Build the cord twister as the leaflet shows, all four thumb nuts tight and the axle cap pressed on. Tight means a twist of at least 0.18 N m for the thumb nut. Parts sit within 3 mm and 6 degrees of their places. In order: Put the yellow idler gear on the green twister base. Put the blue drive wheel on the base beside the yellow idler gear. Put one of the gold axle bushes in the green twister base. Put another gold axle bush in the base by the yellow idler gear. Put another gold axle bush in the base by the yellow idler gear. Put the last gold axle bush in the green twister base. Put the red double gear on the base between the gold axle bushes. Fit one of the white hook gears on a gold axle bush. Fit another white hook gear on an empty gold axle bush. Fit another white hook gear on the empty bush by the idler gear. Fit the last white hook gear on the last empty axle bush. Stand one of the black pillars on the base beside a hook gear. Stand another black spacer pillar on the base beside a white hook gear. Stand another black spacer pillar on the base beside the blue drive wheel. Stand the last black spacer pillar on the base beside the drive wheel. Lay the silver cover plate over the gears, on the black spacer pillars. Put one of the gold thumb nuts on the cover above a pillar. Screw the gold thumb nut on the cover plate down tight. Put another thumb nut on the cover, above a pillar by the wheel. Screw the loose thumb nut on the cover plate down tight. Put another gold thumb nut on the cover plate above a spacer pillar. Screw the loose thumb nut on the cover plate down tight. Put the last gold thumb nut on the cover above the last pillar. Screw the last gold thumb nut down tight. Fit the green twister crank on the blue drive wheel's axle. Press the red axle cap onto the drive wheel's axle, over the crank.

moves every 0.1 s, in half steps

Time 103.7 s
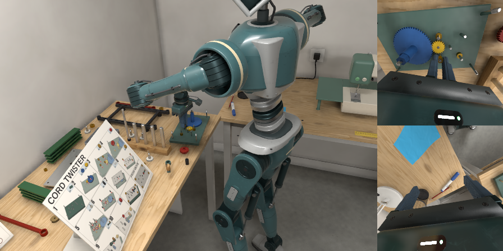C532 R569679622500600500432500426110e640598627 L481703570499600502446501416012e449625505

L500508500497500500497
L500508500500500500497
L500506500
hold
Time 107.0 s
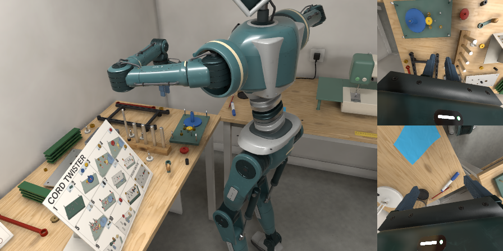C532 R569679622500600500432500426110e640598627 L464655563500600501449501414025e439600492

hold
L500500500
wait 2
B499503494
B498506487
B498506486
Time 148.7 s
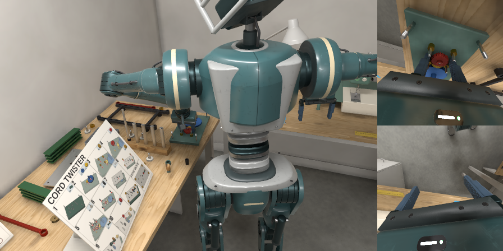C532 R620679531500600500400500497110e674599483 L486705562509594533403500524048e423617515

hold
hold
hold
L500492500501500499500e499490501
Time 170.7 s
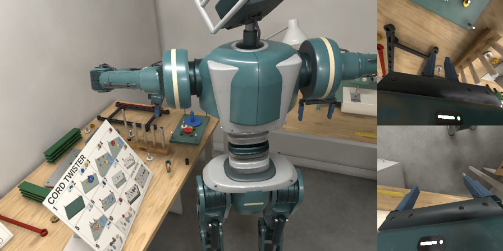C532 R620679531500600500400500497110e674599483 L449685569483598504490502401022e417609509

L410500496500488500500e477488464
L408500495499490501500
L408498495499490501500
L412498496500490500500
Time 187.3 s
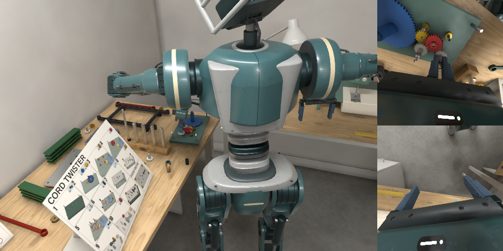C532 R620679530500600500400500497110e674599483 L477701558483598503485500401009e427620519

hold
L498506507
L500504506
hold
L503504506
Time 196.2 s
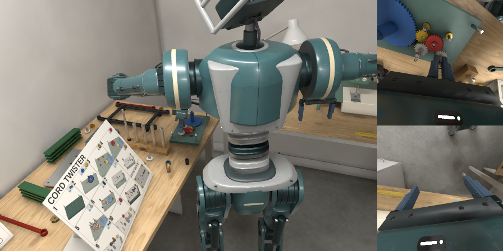C532 R620679531500600500400500497110e674599483 L477701558483598504486501401009e427622518

hold
L497506500500498500500
L497506500500494500500
L499504499500494500500
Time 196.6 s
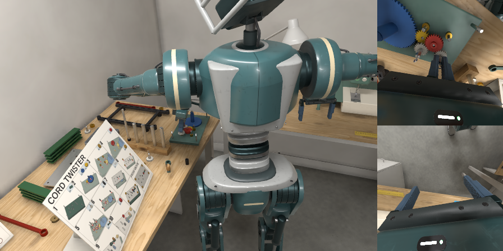C532 R620679530500600500400500497110e674599483 L477701558482598504486501401009e427622518

L497506500500500500500
L497506500500506500500
L499506501500506500500
L499506501500500500500
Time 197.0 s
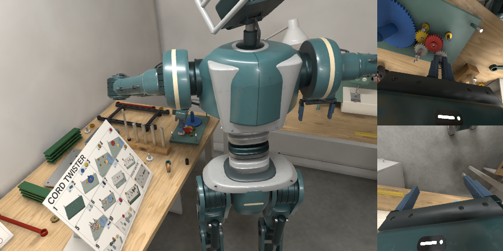C532 R620679530500600500400500497110e674599483 L477701558482598504484501401009e427622518

L499506501500494500500
L499504501500494500500
L500504503
L501506501500504500500
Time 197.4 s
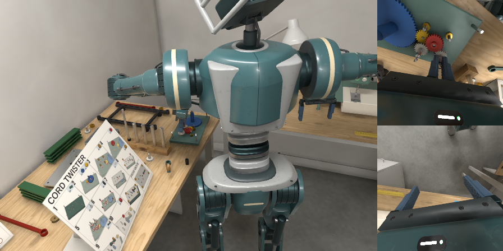C532 R620679530500600500400500497110e674599483 L477701558482598503487501401009e427622518

L501506501500508500500
L500506500500504500500
L501504499500496500500
L501504499500492500500
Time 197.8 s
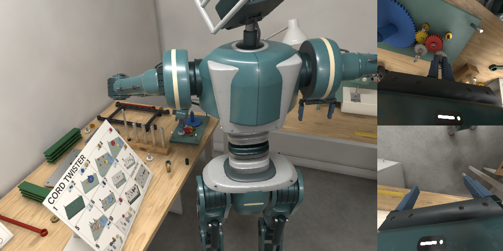C532 R620679531500600500400500497110e674599483 L477701558482598503485501401009e427622518

L499506499
L499506499500504500500
L497506497500508500500
hold
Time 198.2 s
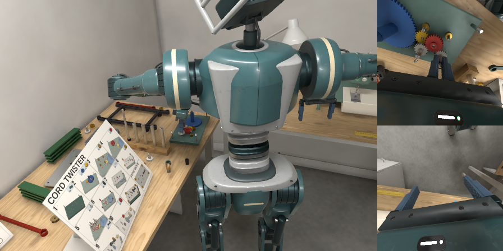C532 R620679531500600500400500497110e674599483 L477701558482598504484501401009e427622518

L496506498499498499500
L494506500499492499500
hold
L497506500499502501500
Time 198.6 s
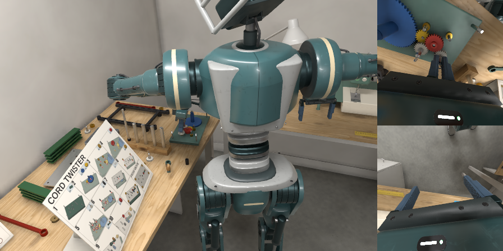C532 R620679530500600500400500497110e674599483 L477701558483598503487501401009e427622517

L496506501499506501500
L496506504500506500500
L497506503501500501500
L499506501501494501500
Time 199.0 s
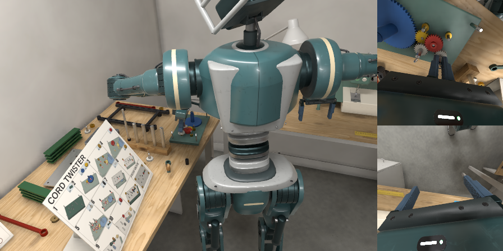C532 R620679530500600500400500497110e674599483 L477701558482598504484501401009e427622518

L498506504500494500500
L500506503500498500500
L503506503500504500500
L501504501500508500500
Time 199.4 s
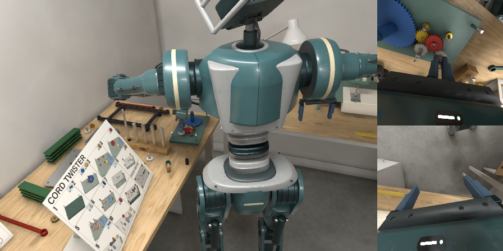C532 R620679530500600500400500497110e674599483 L477701558482598503485500401009e427623518

hold
hold
L500500500500500500500
hold
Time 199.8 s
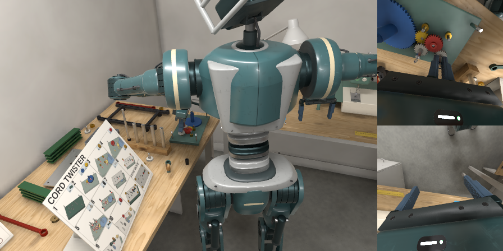C532 R620679530500600500400500497110e674599483 L477701558482598503483500401009e427623518

hold
hold
L500500500500500500513
hold
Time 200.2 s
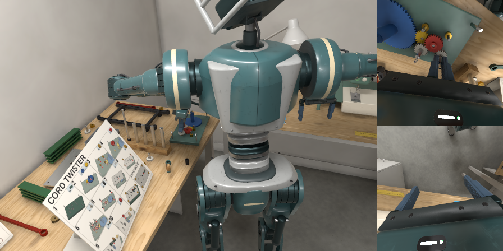C532 R620679531500600500400500497110e674599483 L477701558482598503483500401012e427623518

hold
hold
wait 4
L501496501500498500500
L501490501501496499500
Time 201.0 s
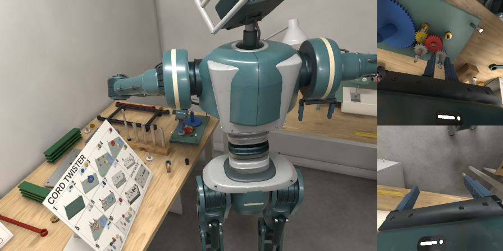C532 R620679531500600500400500497110e674599483 L477700558482598503484500401022e427622518

L501478501
L500464503
L500450503
L497440500
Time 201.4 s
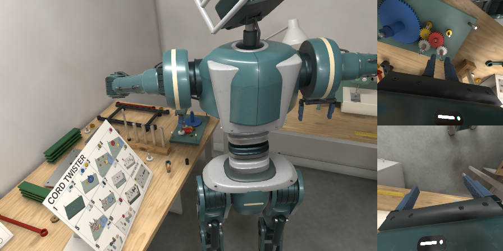C532 R620679531500600500400500497110e674599483 L478693558482598504485501401022e426620517

L493430493499508499500
L489428485500518497500
L487446480499526496500
L485466478497532494500
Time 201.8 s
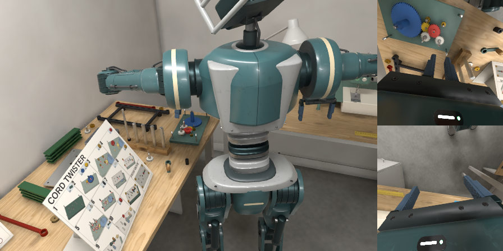C532 R620679531500600500400500497110e674599483 L476679555485599505473501404022e420613513

L485478478497534494500e474474469
L484486477497534494500
L483490475497534494500
L484494474496534496500
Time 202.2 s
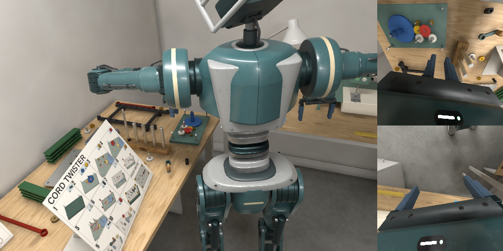C532 R620679531500600500400500497110e674598483 L472675550491599507449501414022e415609506

L483494475496534496500
L480496475496532496500
L480496475496534496500
L478496474496534496500
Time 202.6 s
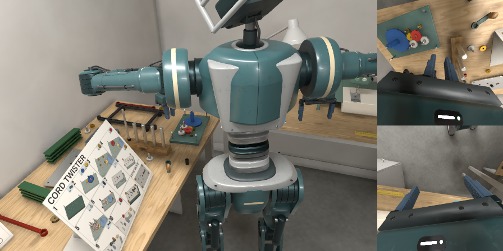C532 R620679531500600500400500497110e674598483 L468674545496600506428501430022e410606498

L476498471496534496500
L473498468496534498500
L469496460497534500500
L462494456499534499500
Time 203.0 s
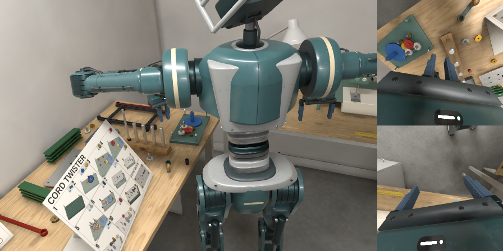C532 R620679531500600500400500497110e674598483 L462673537499600504413501451022e407602487

L453498446500534500500
L444502440501532501500
L443510441504530502500
L448524447507528502500e502472411
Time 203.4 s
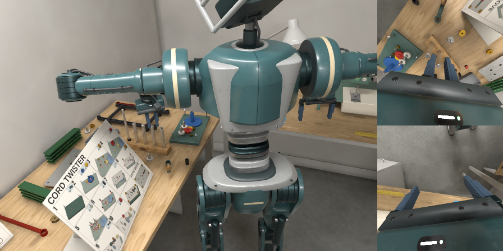C532 R620679531500600500400500497110e674598483 L451673525500600506403502474022e405595468

L461546460508520503500
L475562479510512502500
L487566495510506502500
L497560503508502500500
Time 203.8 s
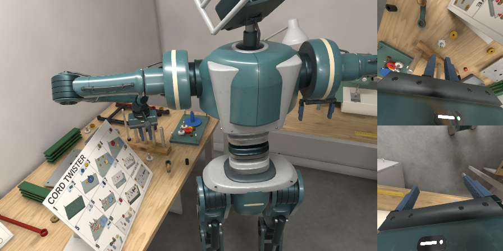C532 R620679531500600500400500497110e674599483 L445686519500599513401501485022e405593462

L500552503507500502500
L501546501507500502500
L501536501
L499528501503500500500
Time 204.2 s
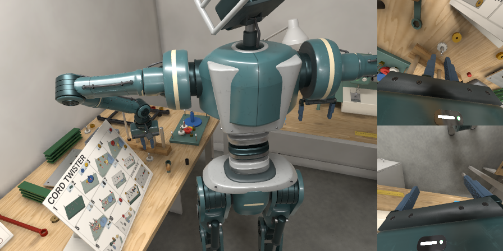C532 R620679531500600500400500497110e674599483 L445696520499598517401502486022e405597467

L500520500503498500500
L501512499
L501504499501500501500
hold
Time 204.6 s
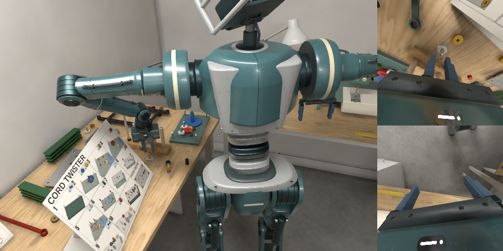C532 R620679531500600500400500497110e674599483 L445699520498598519401501485022e405598468

L500500500
hold
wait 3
L500502500
L500504500
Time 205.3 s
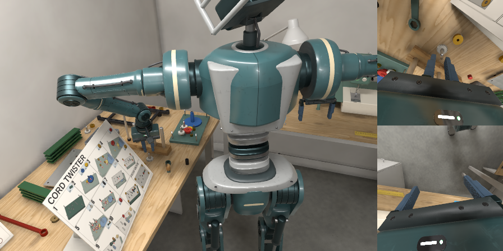C532 R620679531500600500400500497110e674599483 L445699520498598519401501485022e405598468

L500508500
L500510500
L500510500500502500500
L497510500
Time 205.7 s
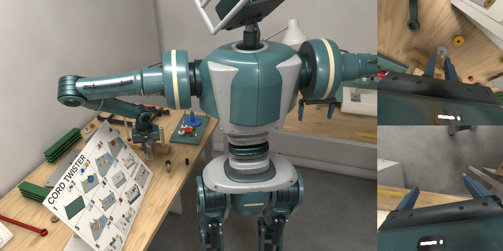C532 R620679531500600500400500497110e674599483 L445701520498598519401501486022e405599469

L497512500
L499512501
L499510501
L497510500
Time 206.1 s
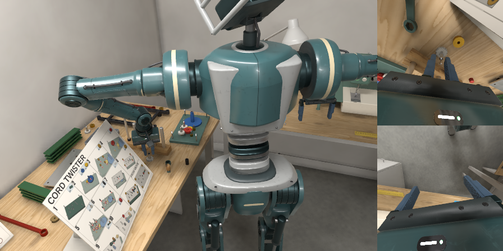C532 R620679531500600500400500497110e674599483 L444704520499598519401501486022e405600471

L499510499499502499500
L500512500
L500512503
L499510501
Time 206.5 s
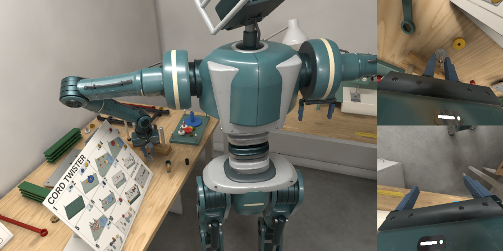C532 R620679531500600500400500497110e674599483 L444706520499598518401502487022e405601472

L499508501
L499506501
hold
hold
hold
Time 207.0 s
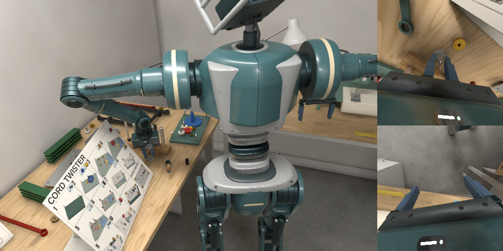C532 R620679531500600500400500497110e674599483 L444707520499598518401502487022e405602473

L500500500499500501496
hold
L500500500500500500496
hold
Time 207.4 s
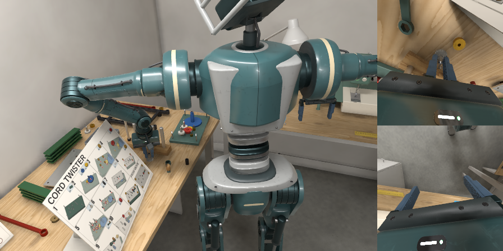C532 R620679531500600500400500497110e674599483 L444707520499598518401501487015e405602473

L500500500500500500496
L500500500
L500500500500500500497
hold
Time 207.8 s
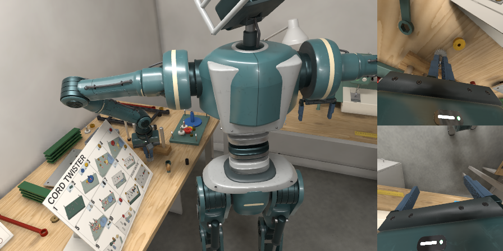C532 R620679531500600500400500497110e674599483 L444707520499598518401501487009e405602473

hold
hold
L500500500500500500497
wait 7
L500494500
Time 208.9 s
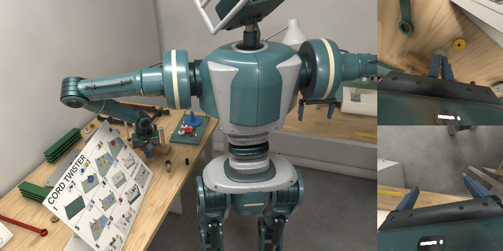C532 R620679531500600500400500497110e674599483 L444707520499598518401501487009e405602473

L499486499
L499474499
L500464500
L500452500497500500500
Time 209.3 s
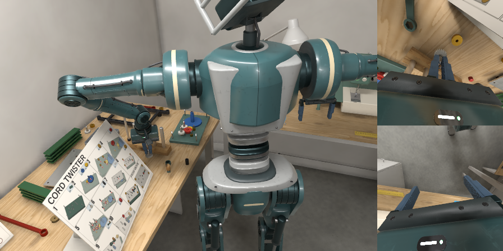C532 R620679531500600500400500497110e674599483 L444701520499598518401501487009e405599470

L501442499
L503430500494500500500
L504422502492498500500
L507416505487496498500
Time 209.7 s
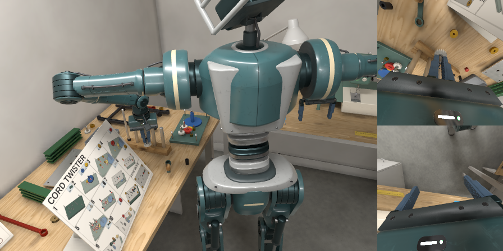C532 R620679531500600500400500497110e674599483 L444684520499599512401501486009e405594463

L511416509483492496500
L519424518480488496500
L531434528479484495500
L546456542485478495500
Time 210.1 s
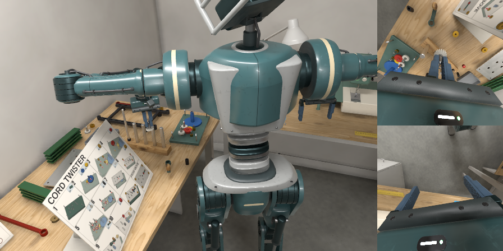C532 R620679531500600500400500497110e674599483 L450668525502600499403502475009e405595466

L556478552493476498500e502530591
L563492559497476500500e509526601
L565502559500476500500
L565508559504478502500
